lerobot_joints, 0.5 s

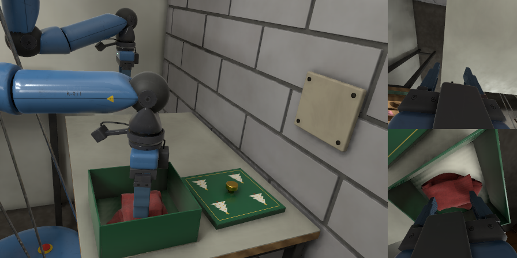R joints 15 -18 112 0 -94 0, 318 -279 56, 0 0 -100, -25 -97 0, 81. L joints 18 -7 117 0 -110 -17, 368 306 133, 0 0 -100, 0 -100 0, 60. Torso joints 684. Base. Camera 191 -798 437, 36 85 -38, 93 -35 12
{"right_j1.pos": 14.8, "right_j2.pos": -17.6, "right_j3.pos": 112.1, "right_j4.pos": -0.2, "right_j5.pos": -94.2, "right_j6.pos": -0.3, "right_grip.pos": 86, "left_j1.pos": 17.7, "left_j2.pos": -7.4, "left_j3.pos": 117.1, "left_j4.pos": 0.2, "left_j5.pos": -109.8, "left_j6.pos": -17.5, "left_grip.pos": 64, "t1.pos": 684.3, "forward.pos": 0.0, "left.pos": 0.0, "turn_left.pos": 0.0}

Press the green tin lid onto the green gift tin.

{"right_j1.pos": 15.5, "right_j2.pos": -17.7, "right_j3.pos": 119.6, "right_j4.pos": 0.2, "right_j5.pos": -101.5, "right_j6.pos": -7.0, "right_grip.pos": 74, "left_j1.pos": 17.7, "left_j2.pos": -7.4, "left_j3.pos": 117.1, "left_j4.pos": 0.2, "left_j5.pos": -109.8, "left_j6.pos": -17.5, "left_grip.pos": 64, "t1.pos": 684.4, "forward.pos": 0.0, "left.pos": 0.0, "turn_left.pos": 0.0}
